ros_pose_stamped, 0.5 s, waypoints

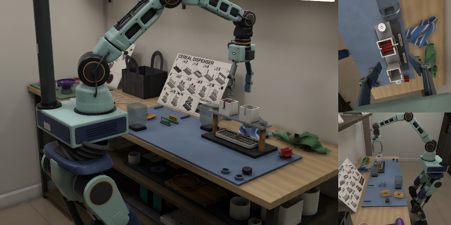R 592 -179 237, 0 0 -100, 100 -1 0, 85. Base. Camera -706 -1270 669, 62 73 -30, 76 -64 1
pose: {position: {x: 0.5923, y: -0.1786, z: 0.2370}, orientation: {x: 0.710, y: 0.704, z: 0.000, w: 0.001}}
gripper: {position: 0.0855}
base: {forward: 0.0000, left: 0.0000, turn_left: 0.000}

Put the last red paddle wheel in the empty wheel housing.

pose: {position: {x: 0.5913, y: -0.1789, z: 0.2366}, orientation: {x: 0.715, y: 0.699, z: 0.000, w: 0.000}}
base: {forward: 0.0000, left: -0.0462, turn_left: 0.000}
